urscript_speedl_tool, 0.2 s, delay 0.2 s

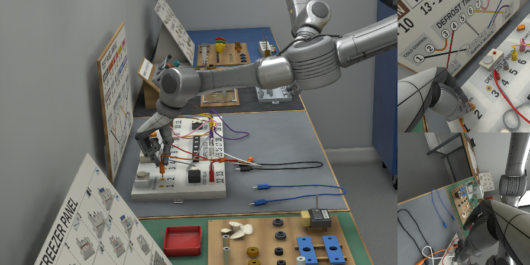R 219 522 1711, -56 83 -9, 15 0 -99, 12, tips 16 31 122, 18 71 124, 7 47 80, -11 43 71. L -133 660 1605, 17 98 -2, 95 -17 -27, 0, tips 17 -42 134, 17 -61 135, 7 -48 67, -11 -47 60. Base. Camera 734, -2 34 94, 100 5 0

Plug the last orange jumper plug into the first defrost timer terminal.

speedl(in_tool([-0.019, -0.021, 0.093, 0.46, 0.42, 0.84]), a=5) # right
rq_move(225) # right
set_thumb([0.000, 0.000, 0.000]) # right
set_index([0.000, 0.000, 0.000]) # right
set_middle([0.000, 0.000, 0.000]) # right
set_ring([0.000, 0.000, 0.000]) # right
speedl(in_tool([-0.003, -0.001, 0.018, 0.00, 0.00, 0.00]), a=5) # left
rq_move(255) # left
set_thumb([0.000, 0.000, 0.000]) # left
set_index([0.000, 0.000, 0.000]) # left
set_middle([0.000, 0.000, 0.000]) # left
set_ring([0.000, 0.000, 0.000]) # left
set_base([0.000, 0.000, 0.00])
